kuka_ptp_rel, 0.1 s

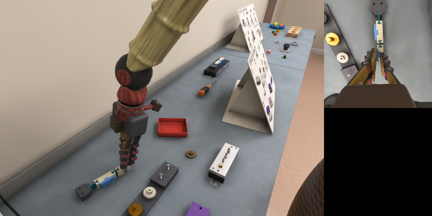R joints 7 28 30 87 7 27 -67, 656 -64 60, 13 3 -99, 80 -59 9, 10. Torso joints 299. Camera 456 343 537, 19 -81 -56, -97 -24 2

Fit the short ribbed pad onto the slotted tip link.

PTP_REL {A1 0.15, A2 0.04, A3 0.22, A4 0.04, A5 0.91, A6 -0.47, A7 -0.44}
GRIP(0.4)
